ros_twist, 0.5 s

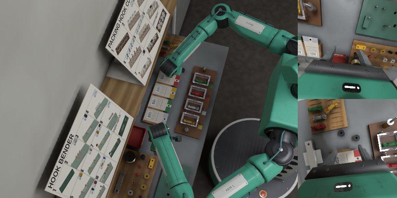R 624 -176 59, -1 -47 -88, -100 0 0, 70. L 561 281 119, 0 0 -100, -1 100 0, 74. Base. Camera 387 742 1755, 17 -38 -91, -95 -31 -4

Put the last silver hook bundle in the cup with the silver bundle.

right_twist: {linear: {x: 0.137, y: -0.204, z: -0.011}, angular: {x: -0.44, y: 0.01, z: -0.01}}
right_gripper: {position: 0.070}
left_twist: {linear: {x: 0.000, y: 0.000, z: 0.000}, angular: {x: 0.00, y: 0.00, z: 0.00}}
left_gripper: {position: 0.074}
cmd_vel: {linear: {x: 0.000, y: 0.000}, angular: {z: 0.000}}
